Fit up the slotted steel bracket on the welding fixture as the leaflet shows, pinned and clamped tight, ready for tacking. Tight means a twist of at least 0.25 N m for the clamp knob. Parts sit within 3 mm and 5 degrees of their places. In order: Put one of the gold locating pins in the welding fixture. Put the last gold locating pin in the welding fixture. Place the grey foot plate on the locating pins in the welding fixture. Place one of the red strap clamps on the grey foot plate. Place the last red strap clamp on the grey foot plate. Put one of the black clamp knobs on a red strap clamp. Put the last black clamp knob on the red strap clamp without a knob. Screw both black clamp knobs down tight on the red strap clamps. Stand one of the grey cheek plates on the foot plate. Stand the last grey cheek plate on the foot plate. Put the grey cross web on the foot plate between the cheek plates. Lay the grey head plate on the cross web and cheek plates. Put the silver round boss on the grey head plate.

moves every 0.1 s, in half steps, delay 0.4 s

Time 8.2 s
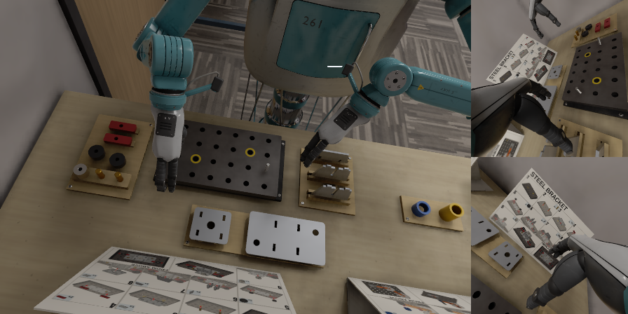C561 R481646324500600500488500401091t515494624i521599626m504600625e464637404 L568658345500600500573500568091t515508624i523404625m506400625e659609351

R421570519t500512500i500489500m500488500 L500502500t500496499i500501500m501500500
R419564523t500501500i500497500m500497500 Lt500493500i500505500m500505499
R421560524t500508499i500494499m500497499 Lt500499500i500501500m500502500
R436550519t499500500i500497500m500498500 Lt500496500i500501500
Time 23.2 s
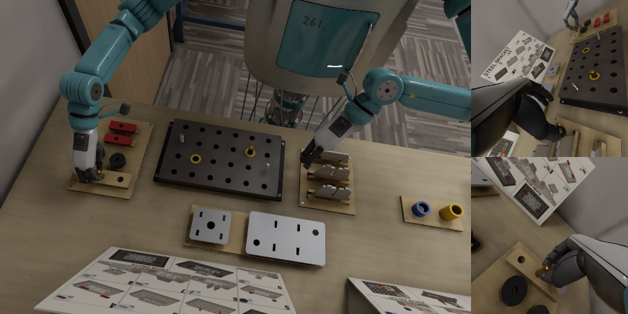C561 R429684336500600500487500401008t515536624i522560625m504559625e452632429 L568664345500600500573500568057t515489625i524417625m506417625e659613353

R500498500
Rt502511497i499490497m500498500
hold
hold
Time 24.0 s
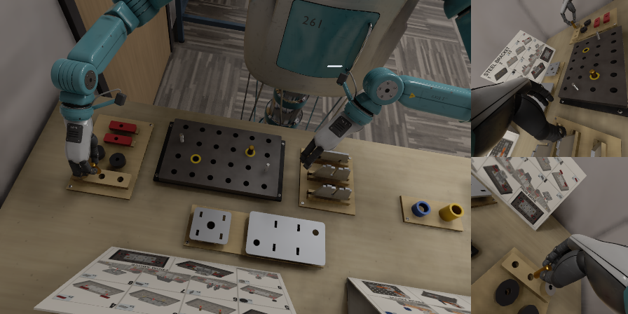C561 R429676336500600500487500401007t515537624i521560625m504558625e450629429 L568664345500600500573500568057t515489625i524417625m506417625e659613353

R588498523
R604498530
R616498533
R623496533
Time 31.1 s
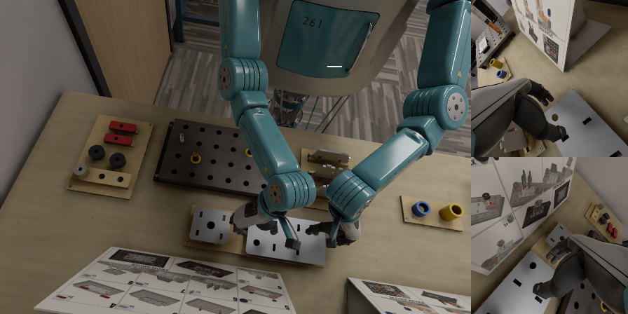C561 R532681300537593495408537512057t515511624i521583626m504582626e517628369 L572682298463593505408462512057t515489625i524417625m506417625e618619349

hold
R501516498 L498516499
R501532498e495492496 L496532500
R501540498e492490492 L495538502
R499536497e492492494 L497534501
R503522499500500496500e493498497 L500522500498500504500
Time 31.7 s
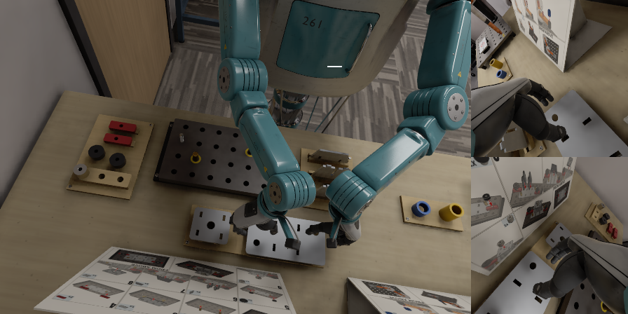C561 R532681300537593495408537512057t515511624i521583626m504582626e517628369 L572682298463593505408462512057t515489625i524417625m506417625e618619349

R503508499499500491500e484504502 L500508500501500509500
R503498499498500480500e472510506 L500500500503500519500
R503496499497500471500 L497496501504500528500
R503496499497500466500e455516514 L497494501504500532500
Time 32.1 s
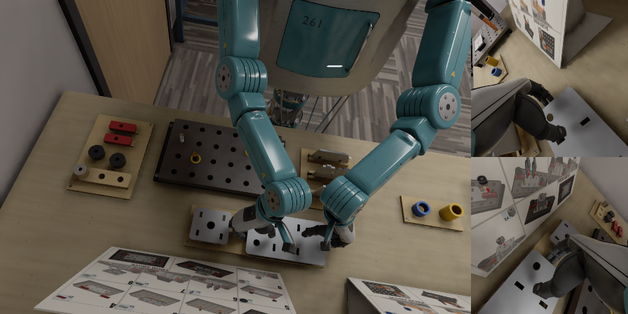C561 R532688299537593495408537512057t515511624i521583626m504582626e516626368 L571689298463593505408462512057t515489625i524417625m506417625e615620351

R504496500496500468500 L497494501504500532500
R502496501495500474500 L498496499504500528500
R502496501499500480500 L498496499503500519500
R501492498505500487500 L499490497508500512500
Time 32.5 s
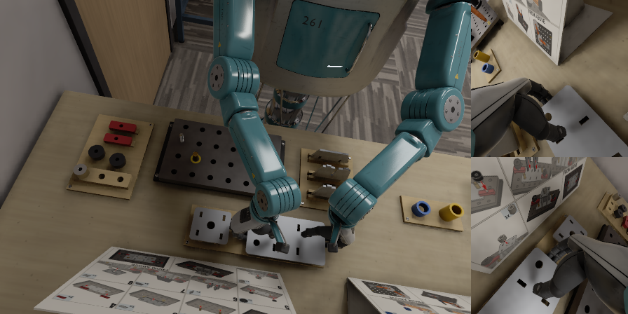C561 R533689299549587494414549511057t515511624i521583626m504582626e511628369 L571689298452587506413451511057t515489625i524417625m506417625e620622351

R499482497513500490500i500498499 L500482496514500508500
R500468500517500490500i500497499 L500468500519500506500i500504500m500501500
R500456506517500490500i499495499m499499499 L500456504519500506500
R500460511511500494500 L503460510512500503500i499506500
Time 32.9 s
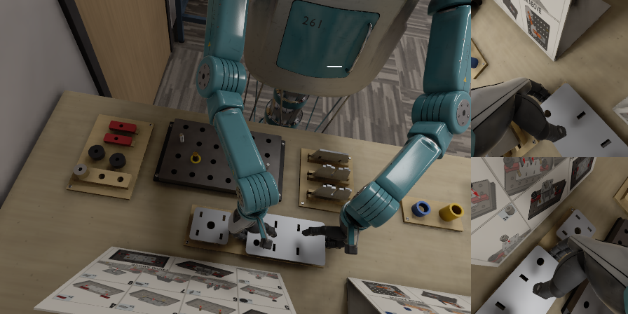C561 R534687299564576491424564510058t515511624i521585626m504583626e505631372 L570688298436577508424436510058t515489625i524415625m506417625e628625352

R501468509i499494500m499498499e486494498 L501468509504500500500m500503500
R500480506e483496499 L501480507i499507500
R498488504i500493501m500497500e487496499 L500486504m500503499
Li499507500
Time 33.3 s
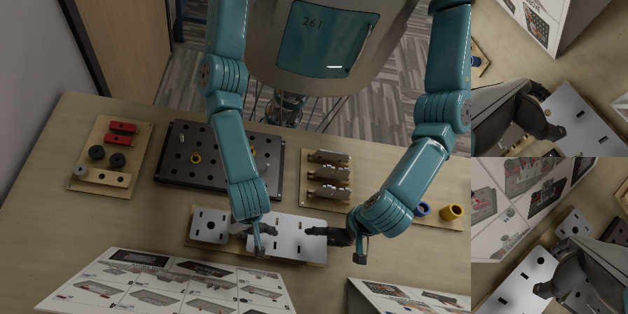C561 R534682299570572499429569518060t515511624i521586625m504584626e505626368 L570682299433572518427431501060t515489625i524414625m506415626e626622350

hold
R502496501i500493500m501498500
hold
Li500507500
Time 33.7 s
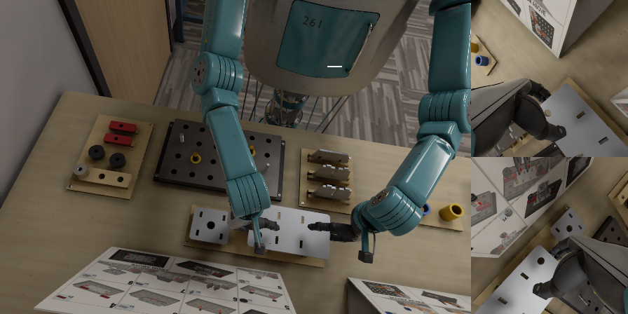C561 R534678301570571501430569519059t515511624i521585625m503584625e502625368 L570678300432571519427431500058t515489625i524416625m506417626e627621350

hold
hold
R498476506i500493499e485498500 L494476504
R491456511e468498504 L489456511
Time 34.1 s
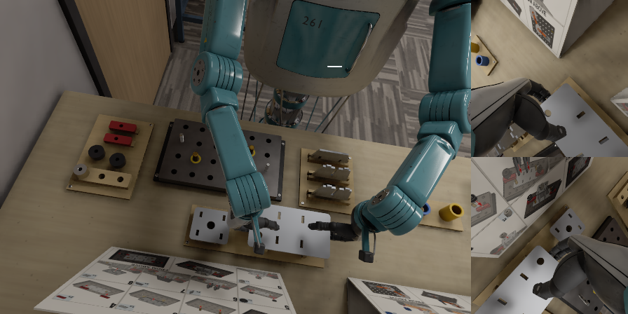C561 R534678301570571501430569519058t515511624i521584626m504583625e502625368 L570678300433571519427431500058t515489625i523416625m506417625e628621350

R474454532m500499499e443508518 L472454532m500502500
R457468556i499494500e425522536 L455468553e506502500
R447482571i499495500m499499499e409524549 L441482571e503506503
R445490575e401510552 L437490580e494514508
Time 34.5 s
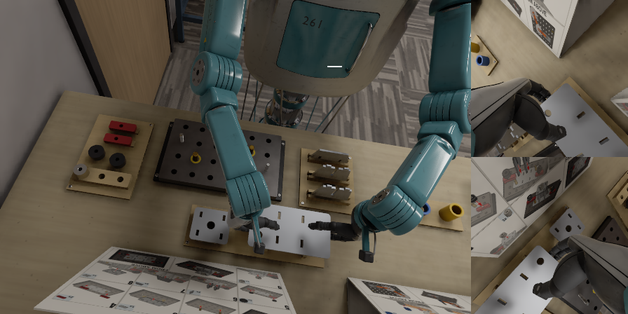C561 R533676301570571501430569519057t515511624i521583625m505583626e501625368 L570676300433571519427431499057t515489625i524417625m506417625e628621350

R442496578i499495500e395494554 L433496585e481522514
R439498579e396482559 L431498584e472522515
R439500581e409486564 L433500585i499505500
R441500580m500498500e425492571 L435500586
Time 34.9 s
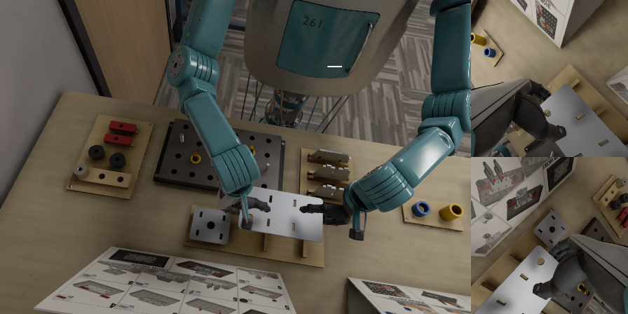C561 R526669311570571500430569519057t515511624i521582625m504583625e486629374 L562670310433571518427431500057t515489625i524418625m506417625e629621350

R441498580 L433498583
R442496578i500495501 L433496578
R440498577 L431496578
R441502575 L434498577i500505500e453504513
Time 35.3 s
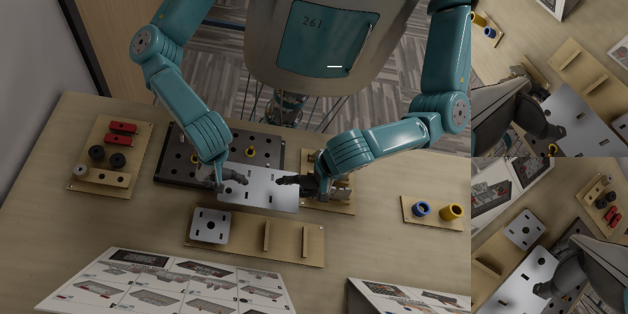C561 R513669327570572500430569519057t515511624i521583625m504583625e466627387 L549670327433572519427432500057t515489625i524418625m506417625e625626353

R447508565i500494500 L443506570e465490501
R460514550m501498501 L457514556i500505499e476484495
R479520530i500494499 L477520534e487488495
R495522513 L492524514e498492495
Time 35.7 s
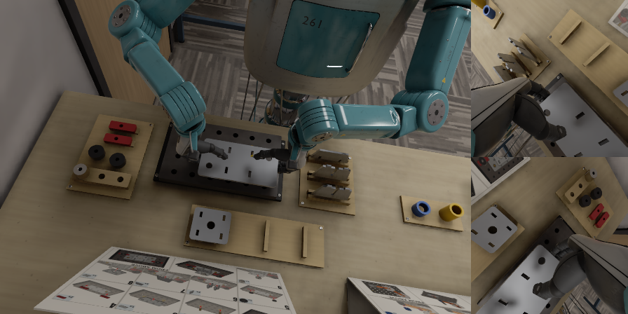C561 R501669344570571500430569519058t515511624i521584626m504583625e452624403 L536670343433572519427432500057t515489625i524417626m506417625e616629357

R501518503 L499518502i499503500m500502500e502494494
R501510498m500497499 L501508498e502492494
L500502500e502494496
R500500500m499498499
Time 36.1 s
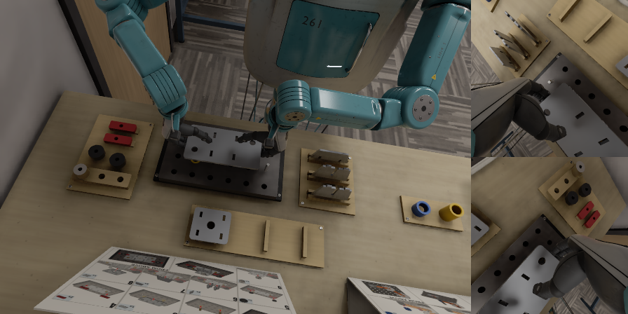C561 R492672354570571501430569519058t515511624i521583626m505584626e445619415 L527673354433572519427431500057t515489625i524418625m507417625e611628357

Ri500496500m499498499
Li500503501
Ri500497500
hold
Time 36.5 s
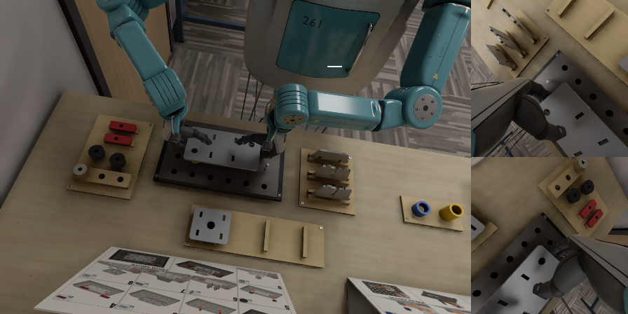C561 R492675355570571501430569519057t515511624i521582625m505583626e445620416 L527675354432571519427431500057t515489625i523418625m507417626e611626356

Rm500499500
Li500505500
hold
R501502498500500500500 L502500501i500505499
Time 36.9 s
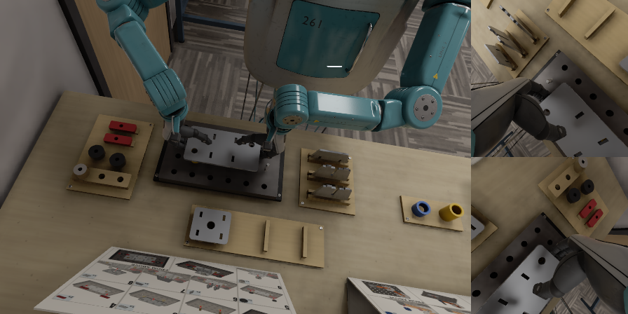C561 R492675355570571501430569519057t515511624i521582625m504582625e445620416 L527676354432571519427431500058t515489625i524416626m507417626e611626356

R504508500501500498500i499497500 L504506502503500499500m499502499
R504512502503500499500 L506510502503500497500e502494496
R502514501 L506512502e501492492
R500516500 L504514502e502494496
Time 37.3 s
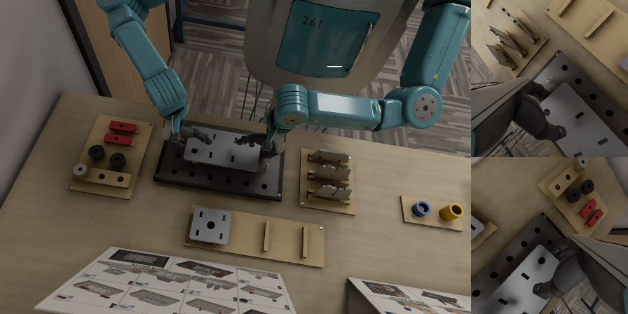C561 R492675355570571501430569519057t515511624i521583625m504583625e445620416 L527676354432571519427431500058t515489625i524416626m507417626e611626356

R499520502 L503516499m500502500
R499516502498500504500 L502514501497500497500
R501508503495500511500 L501512503494502493500
R501500503492498518500m500499500 L503508503489502489500e481514514
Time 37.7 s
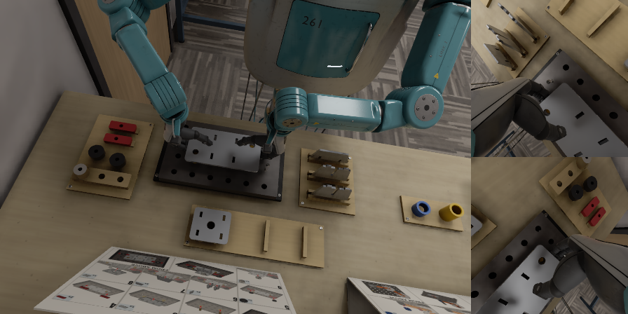C561 R493678355571570502431570520057t515511624i521583625m504583625e446621416 L528678355433571520427432499057t515489625i524418625m506417625e612626356

R500500504489498521500 L503504503485502485500e476526527
R498502506486500523500 L503502508482502482500i500502501e471530534
R497502507485500522500i501497500 L503502508480500481500m501500500e469524533
R500502506489500521500 L503502508483500482500
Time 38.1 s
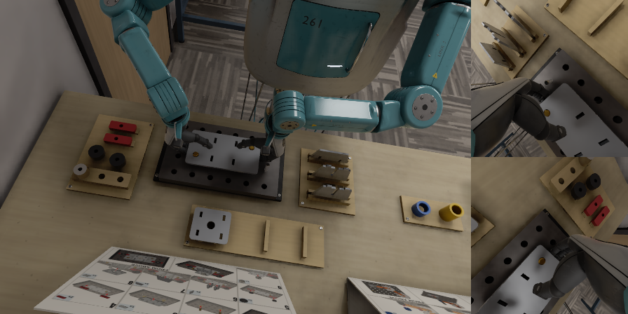C561 R493681356569572501429568518057t515511624i521583625m504583625e447622416 L528681355434573519426433500056t515489625i524418625m506418625e611626356

R500500504497500518500m500500499 L503502503490500483500i499501500e474500515
R497500501500500515500i500498500 L504502500495500485500
R494500500502500512500 L504500500498500488500i500499499m499501499
R493494501502500512500 L504494500497500490500
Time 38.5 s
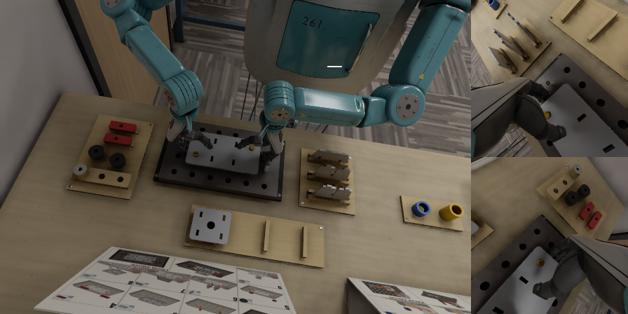C561 R492683356558582494419558512057t515511624i521582625m504583626e447623417 L529683356443582510419442509056t515489625i524419626m506418625e606632362

R496484500503500510500i499498500m500498500 L503486499499500491500i500499500m500499500
R497484501501500507500i499500500m500499500 L502484501499500491500i500499500
R500492500i500502500m500500501 Li500499500
hold
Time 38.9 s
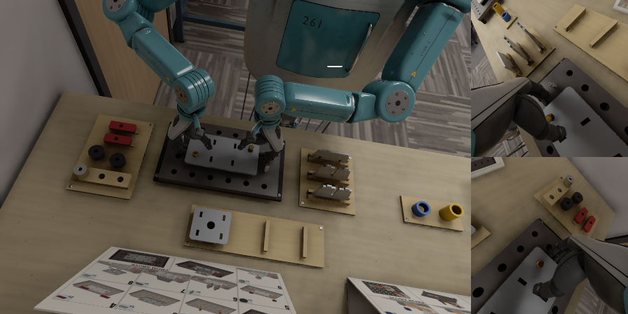C561 R491683357548587493413549511058t515511624i522582625m504584625e448624416 L530683356452587506413452511056t515489625i523419626m507418625e601631364

hold
R493472501501500503500t500495500i500506500m500505500 L501472498498502499500t500506500i500494500m500494500
R479448504501500507500t500489500i500511500m500511500 L505446498497508497500t500511500i500489500m500489500
R444458509501500518500t500485500i500515500m500516500 L514448497490524492500t500512500i500488500m500488500e504472476
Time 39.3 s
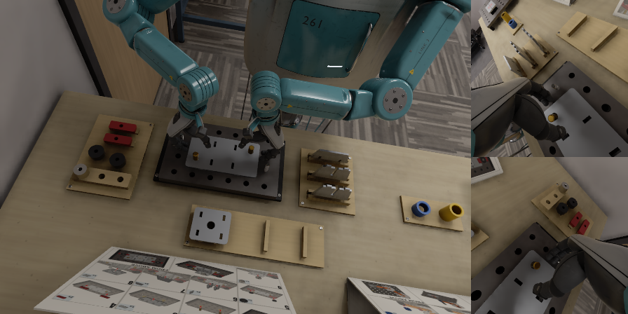C561 R490681357544590494411544512056t515511624i521581625m504582625e448624414 L531681356457590506411456512057t515489625i524418625m507417625e599629364

R411484515503500529500t500487500m500513500 L526470495482538486500e509458463
R390498520505500535500i500508500 L532480491478552480500e514448456
R381500520506500537500 L537482489477560477500e513452462
R379502520506500537500 L539484488479564476500e518468471
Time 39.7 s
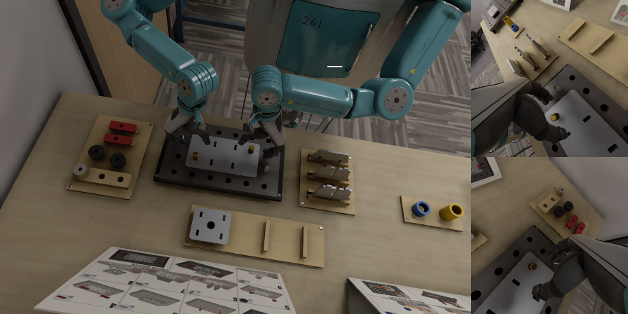C561 R488675357542591494410542512067t515506625i521588626m504588626e447622414 L531675355458590506411457515068t515494625i524411625m507411625e599628363

R383508521505500535500 L541484491482566475500e523474475
R390528515502500527500 L539486488485566474500e526470474
R399546510502500516500 L538484487487568475500e531474476
R422548507501500507500 L538486487490568477500e541482478
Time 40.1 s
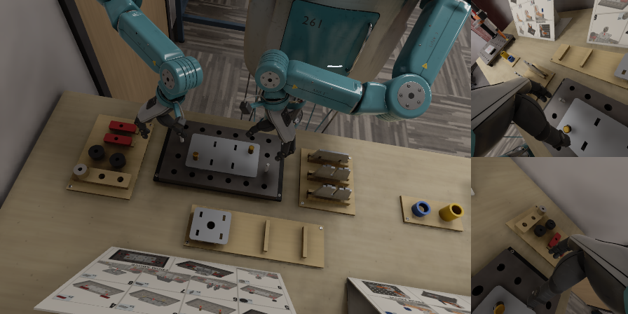C561 R467674361520598497403520513094t515493624i521602626m504601626e441614419 L538670354471596504418473550083t515502625i524404625m507404625e601619355

R446538506 L538486487495570481500e551464471
R472524504499500502500 L538492487496570488500e562448465
R488510502 L536496487498572495500e576446468
R497504501 L537498489501572498500e588452476
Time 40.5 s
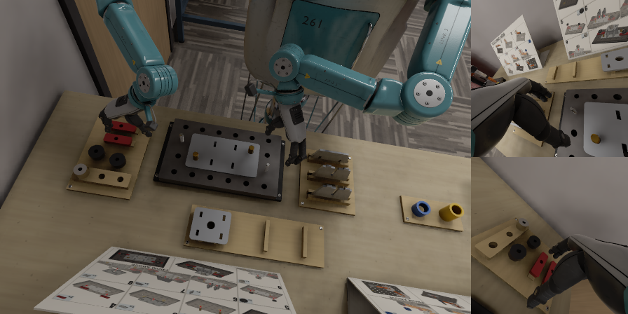C561 R443679364501600500401501513094t515493624i521602626m504601626e438608424 L547667351490599502449494586084t515502625i524404625m507404625e607613350

L539496490502572501500e597452484
L538498492502572501500e601452492
L537498494500570500500e598452499
L535498495500562500500e586458505
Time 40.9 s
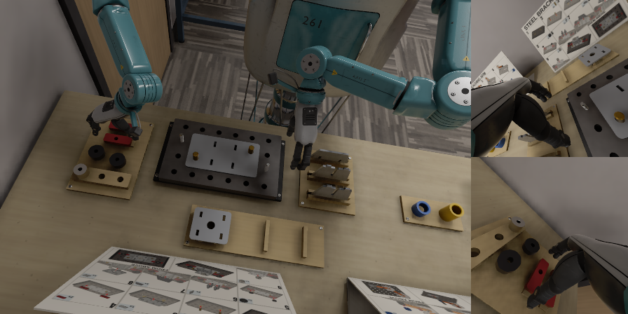C561 R435685365500600500401500513094t515493624i521602626m504601626e438608425 L555665349500600500497500600084t515502625i524404625m507404625e619604343

L529498492502552501500e574462509
L520498493502540501500
L513496495502526501500
L508498497500514500500
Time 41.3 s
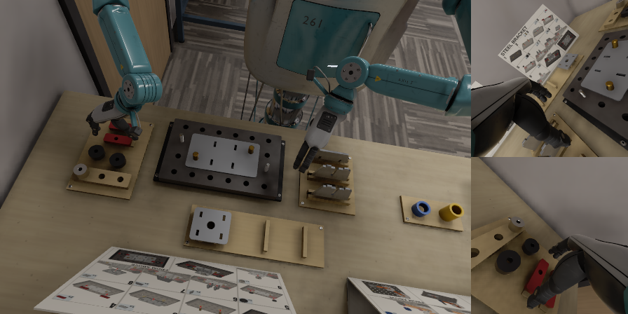C561 R435685365500600500401500513094t515493624i521602626m504601626e438607425 L563665347500600500548500588084t515502625i524404625m507404625e639594341

L505500498500506500500
hold
L500500500
hold
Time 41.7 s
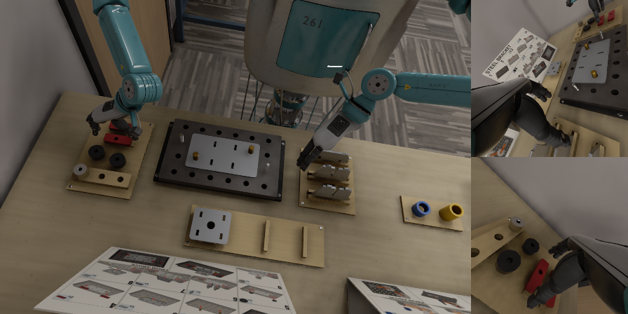C561 R435685365500600500401500513094t515493624i521602626m504601626e438607425 L568664346500600500572500570084t515502625i524404625m507404625e651588343

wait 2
R501516498
R500532496
R499536497
R500530500
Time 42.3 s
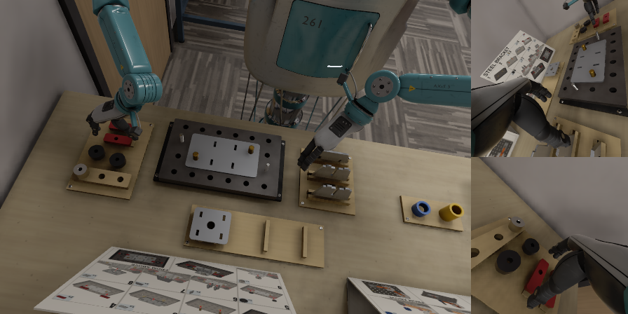C561 R435685365500600500401500513094t515493624i521602626m504601626e438607425 L568664345500600500574500568084t515502625i524404625m507404625e652588343

R499518502
R499506502
hold
hold
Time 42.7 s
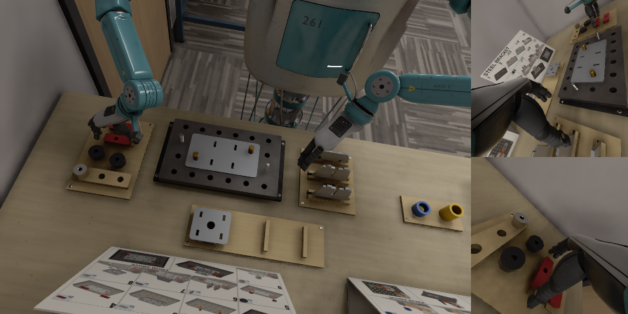C561 R435690365500600500401500513094t515493624i521602626m504601626e440611424 L568664345500600500574500568084t515502625i524404625m507404625e652588343

Rt500505500i500497500m500495500
Rt500510500i500491500m500490500
Rt500510500i500490500m500489500
Rt500501500i500491500m500490500
Rt500497500i500501500m500500499
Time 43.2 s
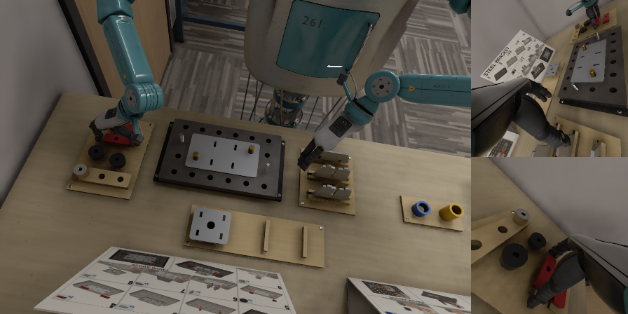C561 R435692365500600500401500513094t515493624i521602626m504601626e440612424 L568664345500600500574500568084t515502625i524404625m507404625e652588343

Rt500508500i500499500m500500499
Rt501521500i499492500m500496499
Rt501532498i499483500m500491500
Rt501528498i499483500m500490499
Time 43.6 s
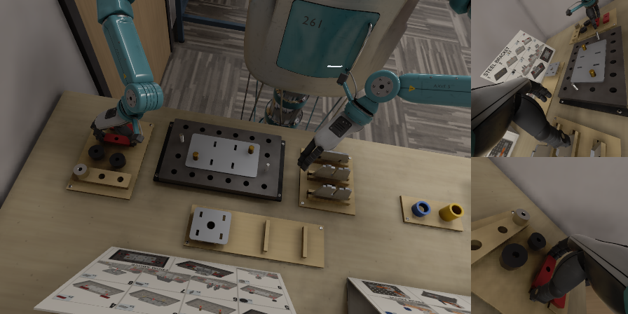C561 R435692365500600500401500513074t515501625i521590626m504590626e440612424 L568664345500600500574500568084t515502625i524404625m507404625e652588343

Rt501529497i500481499m500488499
hold
hold
R500492500
R501476498
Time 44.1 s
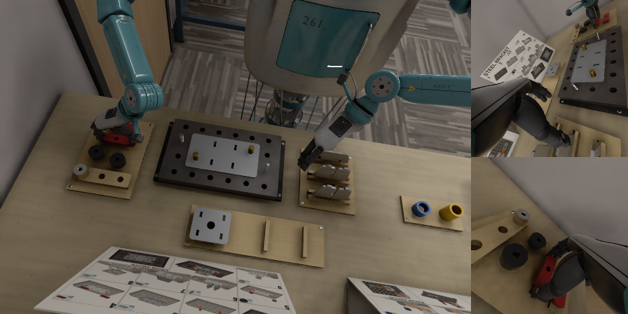C561 R435692365500600500401500513070t515504625i521589626m504590625e440612424 L568664345500600500574500568084t515502625i524404625m507404625e652588343

R498460499
R497452501
R497458501
R500476500
R500490500
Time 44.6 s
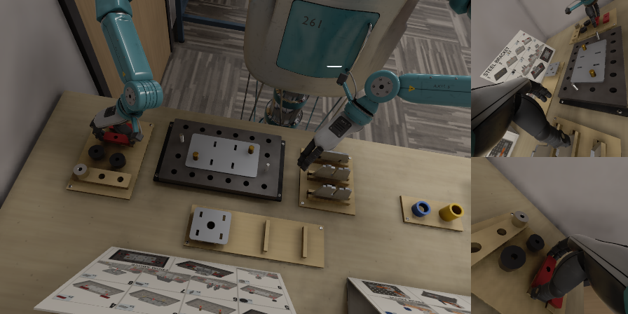C561 R435689365500600500401500513070t515504625i521589626m504589625e440611424 L568664345500600500574500568084t515502625i524404625m507404625e652588343

hold
hold
hold
hold
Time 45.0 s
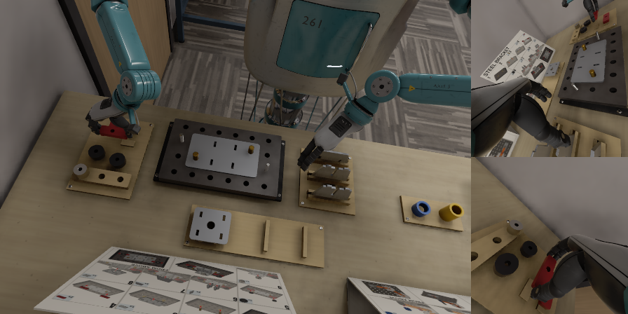C561 R434682365500600500401500513070t515504625i521589626m504589625e438606426 L568664345500600500574500568084t515502625i524404625m507404625e652588343

hold
R503476497500496500500
R509454495500490500500
R524454495500478500500
R544472494500464500500
R560486492500450500500
R569492490500442500500
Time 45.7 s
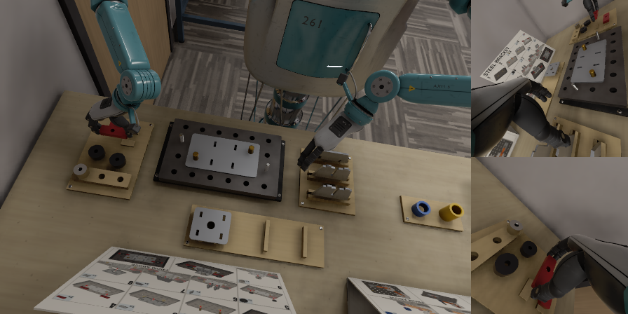C561 R434681365500600500401500512070t515504625i521589626m504589625e438605426 L568664345500600500574500568084t515502625i524404625m507404625e652588343

R572496488500438500500
R574498487500436500500
R576498488501436498500
R578498489501438498500
